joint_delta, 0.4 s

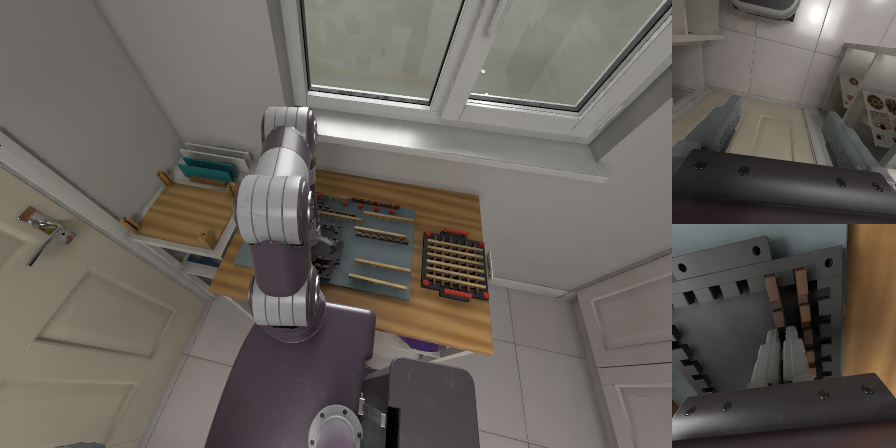R joints 81 27 53 106 -4 -6 -76, 98 -427 42, 1 0 -100, 3 100 0, 8. L joints -5 17 22 115 0 26 5, 382 157 205, 0 0 -100, 0 100 0, 94. Torso joints 780. Base. Head -80 58. Camera -47 -70 842, 9 -52 -85, -98 -18 0

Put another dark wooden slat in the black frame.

R499500500500502501499512 B500500500
